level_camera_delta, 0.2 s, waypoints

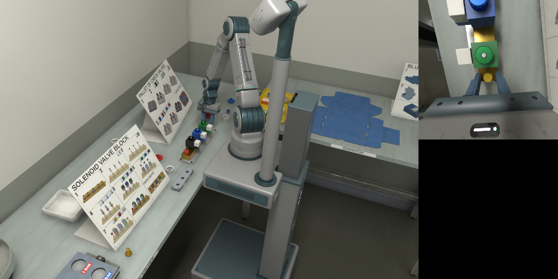R 4 1095 1596, -7 98 -16, -92 0 40, 34. Base. Camera 1148, 1 60 80, 100 -1 0

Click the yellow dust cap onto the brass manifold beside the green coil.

R499500499501501500499 B500500500
